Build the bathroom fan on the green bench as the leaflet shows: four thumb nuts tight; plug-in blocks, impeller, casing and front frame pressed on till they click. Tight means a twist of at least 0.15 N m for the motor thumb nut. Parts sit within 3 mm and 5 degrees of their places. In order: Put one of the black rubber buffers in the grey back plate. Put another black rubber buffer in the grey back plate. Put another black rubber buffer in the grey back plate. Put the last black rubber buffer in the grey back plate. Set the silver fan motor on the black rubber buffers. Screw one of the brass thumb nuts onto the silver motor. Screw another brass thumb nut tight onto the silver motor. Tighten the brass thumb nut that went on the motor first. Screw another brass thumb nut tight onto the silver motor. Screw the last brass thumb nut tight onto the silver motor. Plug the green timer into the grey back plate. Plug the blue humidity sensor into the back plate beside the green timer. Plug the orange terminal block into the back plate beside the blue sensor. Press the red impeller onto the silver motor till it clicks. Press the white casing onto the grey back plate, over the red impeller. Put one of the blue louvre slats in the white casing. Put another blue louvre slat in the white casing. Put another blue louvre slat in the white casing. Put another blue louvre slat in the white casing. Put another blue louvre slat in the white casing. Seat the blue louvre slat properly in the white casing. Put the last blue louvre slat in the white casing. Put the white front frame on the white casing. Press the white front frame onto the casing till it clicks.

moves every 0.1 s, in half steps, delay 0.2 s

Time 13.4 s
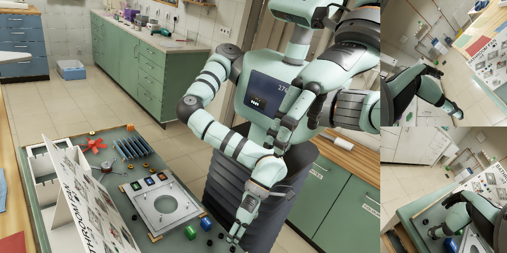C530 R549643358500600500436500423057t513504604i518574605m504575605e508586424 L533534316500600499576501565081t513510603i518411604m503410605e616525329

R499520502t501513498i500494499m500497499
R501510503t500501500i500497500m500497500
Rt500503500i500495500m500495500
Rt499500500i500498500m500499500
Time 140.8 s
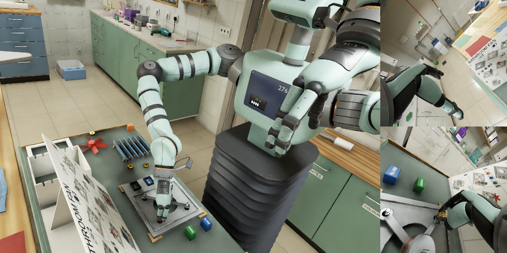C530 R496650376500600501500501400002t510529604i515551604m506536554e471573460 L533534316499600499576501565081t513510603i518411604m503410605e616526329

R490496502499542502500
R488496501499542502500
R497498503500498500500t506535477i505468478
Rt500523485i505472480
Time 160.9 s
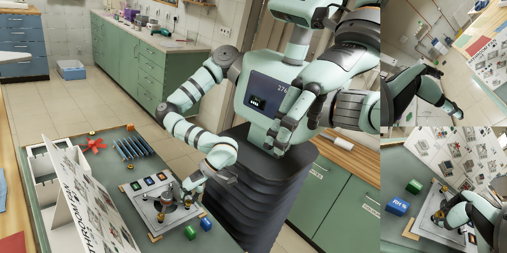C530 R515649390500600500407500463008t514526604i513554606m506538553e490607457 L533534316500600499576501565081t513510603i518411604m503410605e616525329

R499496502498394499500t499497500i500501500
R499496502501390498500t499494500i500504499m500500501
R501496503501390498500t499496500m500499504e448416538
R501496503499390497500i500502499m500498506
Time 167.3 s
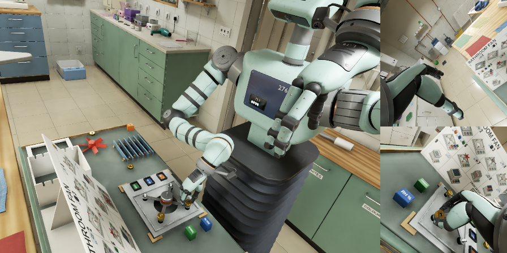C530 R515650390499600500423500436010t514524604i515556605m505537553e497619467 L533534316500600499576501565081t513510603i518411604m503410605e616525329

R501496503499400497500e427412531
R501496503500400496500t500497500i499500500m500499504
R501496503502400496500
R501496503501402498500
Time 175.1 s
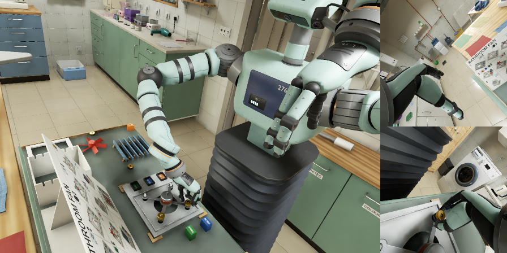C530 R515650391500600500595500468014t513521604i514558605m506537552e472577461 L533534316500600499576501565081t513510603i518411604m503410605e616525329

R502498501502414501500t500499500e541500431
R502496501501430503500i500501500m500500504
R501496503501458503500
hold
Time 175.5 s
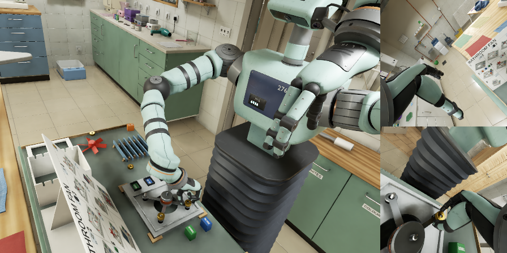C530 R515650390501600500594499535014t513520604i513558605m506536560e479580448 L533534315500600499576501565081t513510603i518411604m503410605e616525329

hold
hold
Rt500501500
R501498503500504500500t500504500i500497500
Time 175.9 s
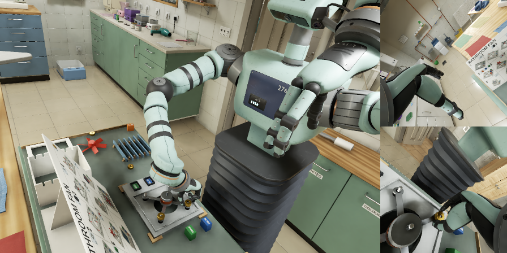C530 R515650391500600500589500546015t513520604i513559605m506536562e482580443 L533534316500600499576501565081t513510603i518411604m503410605e616525329

R501498503500512500500
R501498503500524500500t500504500
R500498504500546500500t499503500i499497500
R500498504499566502500t500499500e467498549
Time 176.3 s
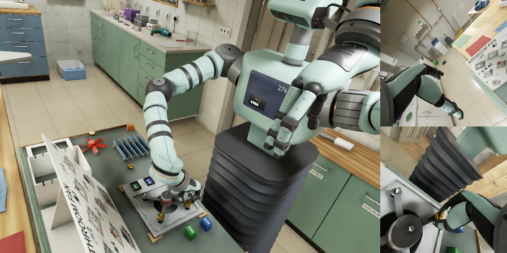C530 R515650390500600501592500540011t513523604i513556605m506536562e482580444 L533534315500600499576501565081t513510603i518411604m503410605e616525329

R500496504498574499500t500498500i500497500
R500496504498576499500t502512497i502491497
R498496504498576499500t503529489i504476489m500500498e473486551
R499498502498576499500t505539478i507465478m500500497
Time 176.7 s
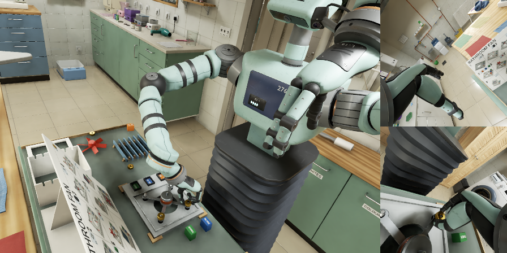C530 R515650391500600501600500500011t512522604i513555605m506536562e476580453 L533534316500600499576501565081t513510603i518411604m503410605e616526329

R500498500500578500500t506537478i506465477
R498496499500576500500m500500497
R496496498498574499500i505467479e489456506
R493496495497574501500t503527484i505474484m500500497e493506525
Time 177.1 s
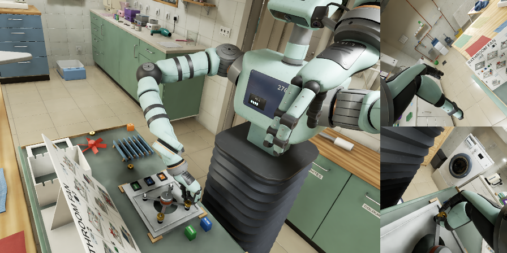C530 R516650392499600501579501439001t511530603i515550603m506536559e470575463 L533533316500600499576501565081t513510603i518411604m503410605e616525329

R492498494500574500500t498516491i503482490e498558545
R489496495497576501500t494485506i498511505m500500502
R497498503500500500500
Rt492486505i498510504m499500505
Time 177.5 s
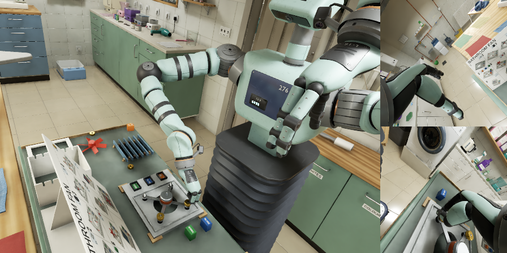C530 R517650392501600502536501407000t520541599i515541601m506536556e469576468 L534534316499600500576501565081t513510603i518411604m503410605e616526329

Ri498507502m499500505
Rm500500502
Ri498503500m500501501
Rt500501500i499500500
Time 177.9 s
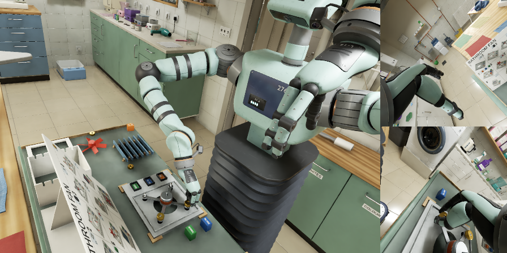C530 R517650392501600502542501409004t513527605i514552606m505536561e469576467 L532534316500600499576501565081t513510603i518411604m503410605e616526329

R494498499499500502500t500495500i499505499m500500501
R487496494497500503500t500493500i499508499
R487496494t500494500i499508499
hold
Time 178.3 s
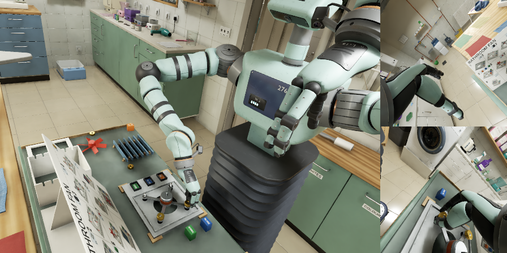C530 R516650391501600502542501409007t513526605i512555606m505537562e469576468 L533534316500600499576501565081t513510603i518411604m503410605e616526329

R501496503499494502500i501499500
R501496503499486502500i501497501
R503498503500468500500e502466475
R501498503502448501500i500498500e506466467
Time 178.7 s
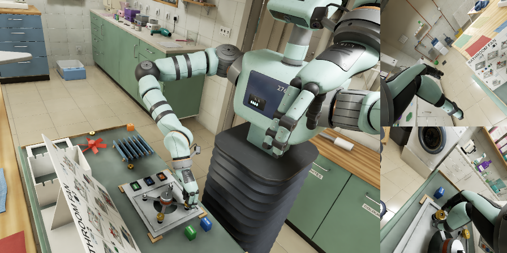C530 R515650391499600500545500411016t513520605i512561605m505536563e469575467 L533534316500600499576501565081t513510603i518411604m503410605e616526329

R498498499502434501500e508508482
R500498500500422500500
R501496503499418497500
R503494503499424497500
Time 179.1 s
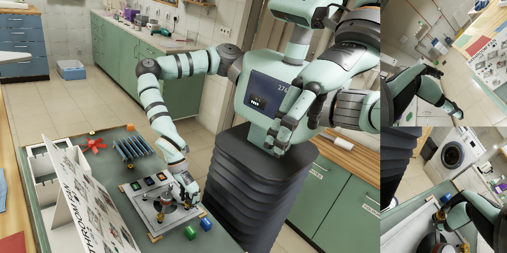C530 R514650390498600501572502431015t513520605i513559606m505536563e470571463 L533534316500600499576501565081t513510603i518411604m503410605e616525329

R504496502501440498500
R504498502500468500500
hold
hold
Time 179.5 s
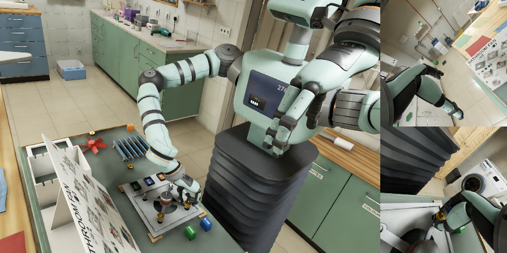C530 R515650390500600500598500481015t513520605i513559605m505536563e473579458 L533534316500600499576501565081t513510603i518411604m503410605e616525329

hold
R499496502t500505500i500496500
R501496498502504501500t500506500i500495500
R503498499500512500500i500495500
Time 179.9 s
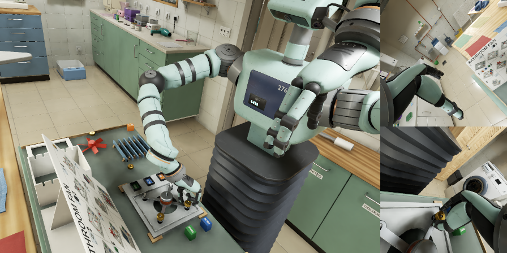C530 R515650390500600500598500482015t513520605i513559605m505536563e474579457 L533534316500600499576501565081t513510603i518411604m503410605e616525329

R502498501500524500500t501505499i501494499
R499498502500546500500t502517494i503484494m500500498
R499498502499564502500t503527488i504475488m500500497e482474527
R499496502497566501500t503527488i504475488
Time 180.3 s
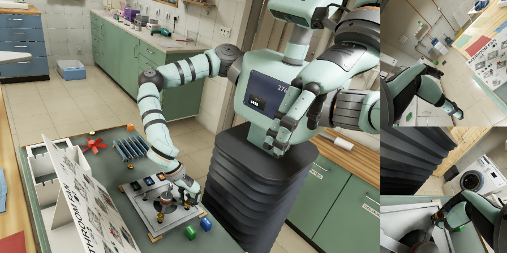C530 R515650390500600500595501469008t513524605i513554605m505536562e473579458 L533534316500600499576501565081t513510603i518411604m503410605e616525329

R497496501498562499500t505531485i504471485m500500497
R497496503500560500500t506533483i504468482
R498496504500558500500t506531484i505470484m500500497
R498496504498558499500t505528487i505473486
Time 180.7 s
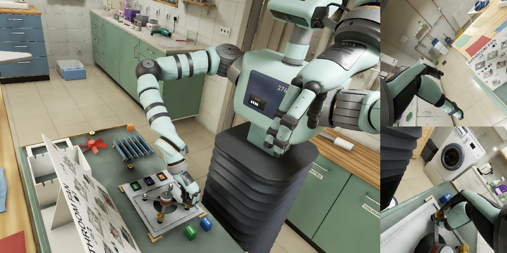C530 R515650390499600500573501432005t512527604i514553605m505536559e470572462 L533534316500600499576501565081t513510603i518411604m503410605e616525329

R498496504498558499500t504524489i503476489m500500497
R498496505499560502500t503521492i503480492
R498496505499560502500t502517494i502483494m500500498
R498496504497560501500t502514495i502484494m500501498
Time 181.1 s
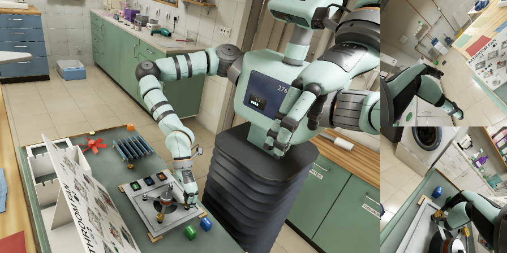C530 R515650390500600501532501405005t513527604i514553605m505537556e469575467 L533534315500600500576501565081t513510603i518411604m503410605e616526329

R498496504497560501500t501512496i502486495
R498498504499560502500t500511497i502487496
R499498506500560500500t500515495i503483494
R499496506500562500500t501520493i504479492
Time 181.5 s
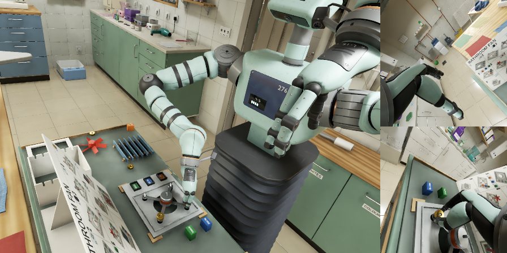C530 R514650390500600500487500401007t514526604i513554605m505537553e472588471 L533534316500600499576501565081t513510603i518411604m503410605e616525329

R500496504499564502500t501520492i504478491e533544475
R502496505499570502500t501522491i503476490
R505498504499578502500t502525489i501474488
R503498503500584500500t503526489i502473487e573570462
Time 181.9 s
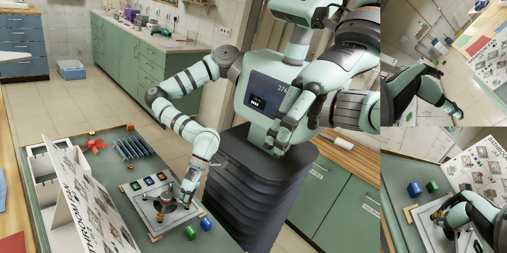C530 R514650390500600500448500414006t514527604i516553605m505538553e478598468 L533534316500600499576501565081t513510603i518411604m503410605e616525329

R503496503502582501500t503524490i503475489
R503496503501550503500t503523491i502477490
Rt503520493i502480492
R503498503499504502500t503516494i501483493m500500499
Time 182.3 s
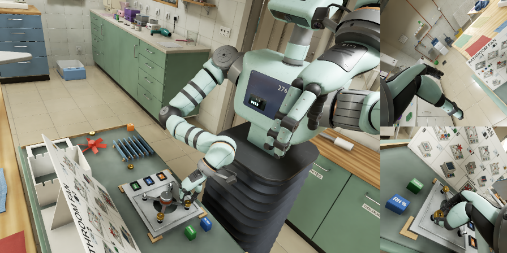C530 R515650390501600500409501459006t513527604i514553605m505538553e493613461 L533534315500600499576501565081t513510603i518411604m503410605e616525329

Rt503515495i501484494
Rt501513496i502486496
hold
R501496503t501514495i502484494
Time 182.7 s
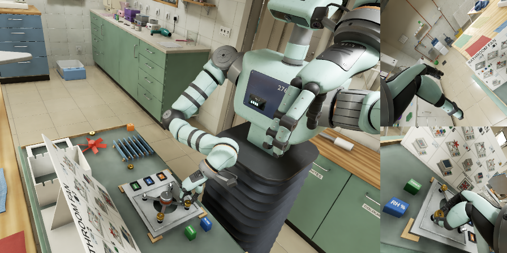C530 R515650390499600500406499467006t514527604i513554605m505538553e497616461 L533534316500600499576501565081t513510603i518411604m503410605e616525329

R501496503500494500500t501507498i502491497
R501498503500488500500t501500500i501500500
R502498501500466500500t500499500i500501500
R502498501501432498500t500498500i500501500
R499498502501410498500t500498500i501501500e413416529
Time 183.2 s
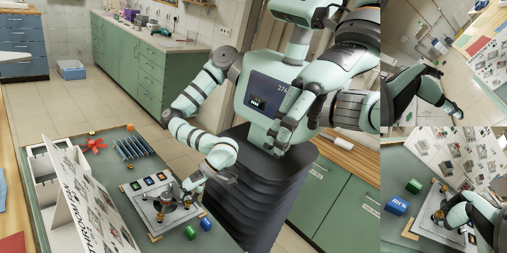C530 R515650390499600500407499464007t514526604i513555605m505537552e495614461 L533534316500600499576501565081t513510603i518411604m503410605e616525329

R498496504501402498500t500497500i501501500
R498496504501402498500t500496500i501503500
R501496503501400498500i500501500m500500502e449420532
R501496503501400498500t499498500i499500500m500499505
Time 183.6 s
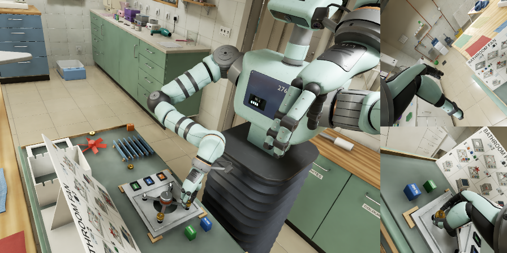C530 R515650390499600500445500417011t514524604i514557606m505537552e479599466 L533534316500600499576501565081t513510603i518411604m503410605e616526329

R501496503501400498500t499499500i499500500m500499507
R499494502499412497500t499499500m500499506e477406477
R497494501500434496500m500500505
R500496500500448496500m500500502e501412448
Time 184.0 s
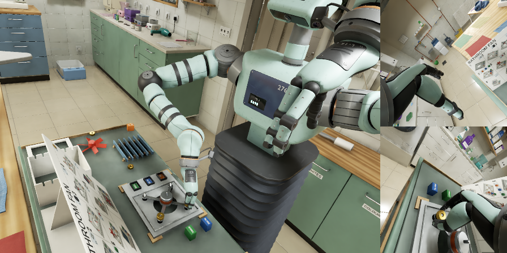C530 R515650391498600501517501401014t514521604i513559606m505536557e470582469 L533534316500600499576501565081t513510603i518411604m503410605e616525329

R502496501501452498500m500500502
R497496501502452501500e511454459
R496494498499446502500
R504496502501438498500 L500496504
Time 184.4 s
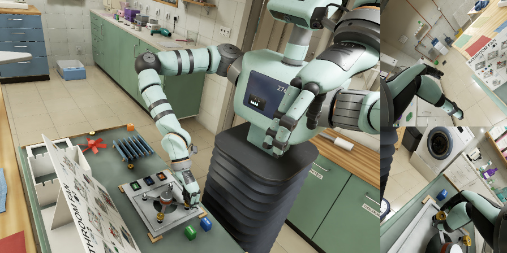C530 R515650391500600500558500418015t513520604i513559606m505536561e470563459 L533534316500600499576501565081t513510603i518411604m503410605e616526329

R502496505501430498500m500501500
R500496504501418498500
R501498503501408498500
R504498500500402500500e540522434
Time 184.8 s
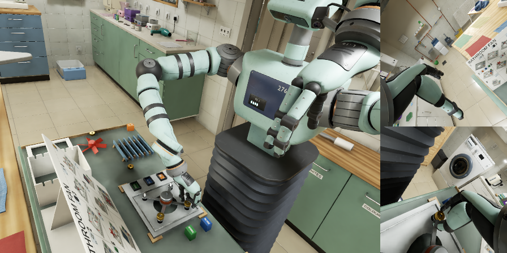C530 R515650390499600500588501452015t513520604i513559606m506536562e471572459 L533534316500600499576501565081t513510603i518411604m503410605e616526329

R504496500500406500500
R502496501501420503500
R501498503501442503500
R498498504501472503500
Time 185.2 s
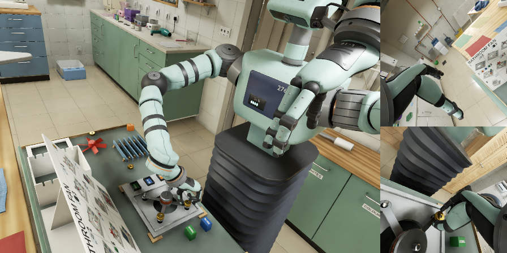C530 R515650390501600499598500521015t513520604i513559606m506537562e478578448 L533534316500600499576501565081t513510603i518411604m503410605e616525329

R498498504501492503500
hold
hold
R501498503500502500500t500504500i500494500
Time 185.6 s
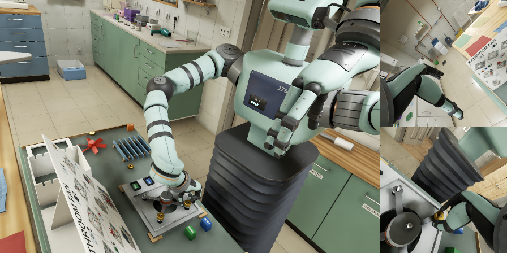C530 R515650390500600500589500546015t513520604i513559606m506537562e482578442 L533534316500600499576501565081t513510603i518411604m503410605e616525329

R498496504500506500500
R498496504500514500500t500504500i500495500
R501498503500524500500
R499498502497550501500t501515496i503483494m500500499e476494529
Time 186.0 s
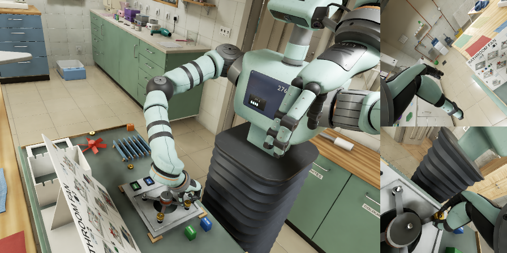C530 R515650390500600500589500546012t513522604i513556606m506537562e482578443 L533534316500600499576501565081t513510603i518411604m503410605e616526329

R499498502497576501500t503529487i506470485m500500497
R497496501498586499500t504533484i506467481
R497496501498588499500t504529487i505471484m500500497
R497496501498584499500t504525489i505473486m500500497e473476547
